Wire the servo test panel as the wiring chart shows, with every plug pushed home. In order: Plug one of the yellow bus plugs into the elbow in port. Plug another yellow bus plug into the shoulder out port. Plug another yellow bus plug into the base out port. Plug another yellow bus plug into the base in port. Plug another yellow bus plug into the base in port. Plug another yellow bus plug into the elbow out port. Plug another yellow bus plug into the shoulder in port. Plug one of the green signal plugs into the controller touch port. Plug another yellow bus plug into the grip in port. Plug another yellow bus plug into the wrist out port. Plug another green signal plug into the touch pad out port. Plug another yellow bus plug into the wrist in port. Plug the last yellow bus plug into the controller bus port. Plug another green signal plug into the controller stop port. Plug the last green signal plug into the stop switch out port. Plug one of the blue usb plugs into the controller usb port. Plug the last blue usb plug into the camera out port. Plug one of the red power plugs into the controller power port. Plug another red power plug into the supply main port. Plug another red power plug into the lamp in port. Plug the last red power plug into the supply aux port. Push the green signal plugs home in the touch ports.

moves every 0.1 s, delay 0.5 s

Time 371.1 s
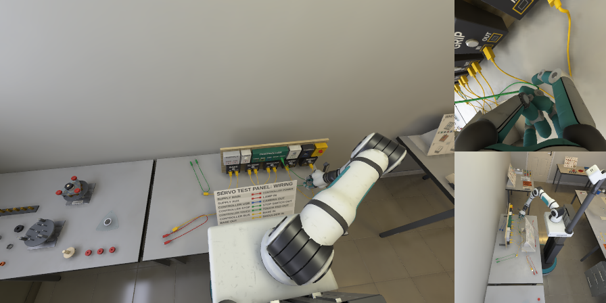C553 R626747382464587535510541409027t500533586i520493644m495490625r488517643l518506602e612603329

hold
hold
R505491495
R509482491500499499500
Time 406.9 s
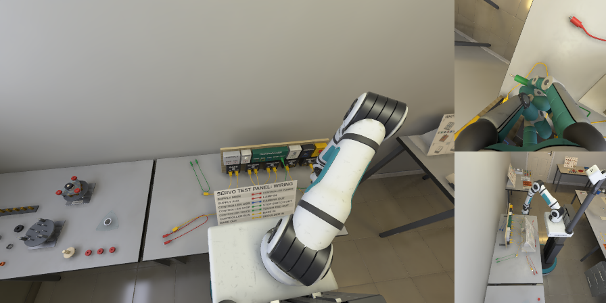C553 R633725365534594504411531532018t500532585i506497644m495490625r495504644l518506602e592572334

R483487516502478501500
R491492508501487500500
R495496504501492500500
R496497503502494500500
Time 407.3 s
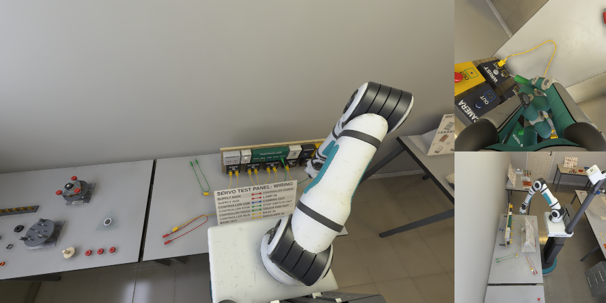C553 R623716378524595521405528486018t500533586i506497644m495490625r495504644l518506601e586564331

R496496503502495500500
R495496503502494500500
R495497503502494500500
R495498502501494499500
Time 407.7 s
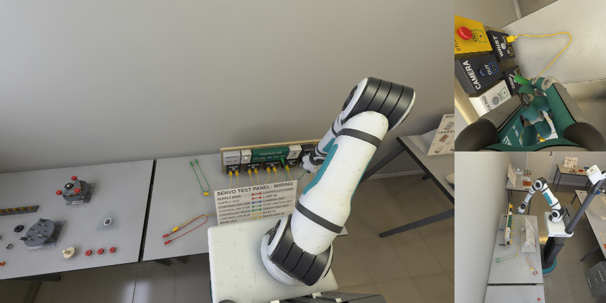C553 R617712384517594529413528460018t500532585i506497644m495490625r495504644l518506602e583561330

R495497503501494499500
R495497503501494500500
R493498505501491500500
R487502512502481499500
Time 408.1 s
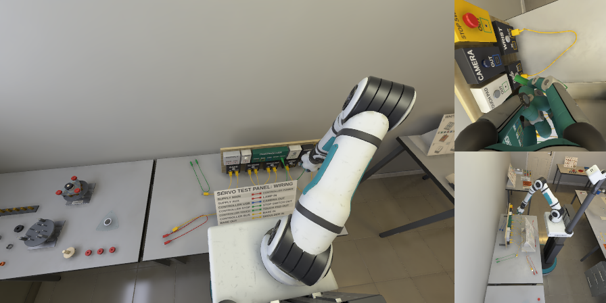C553 R615711387514594531417528452018t500533586i506497644m495490625r495504644l518506601e583560329

R484509516502475499500
R488518514502478500500
R494523509501485500500
R498521505501493500500
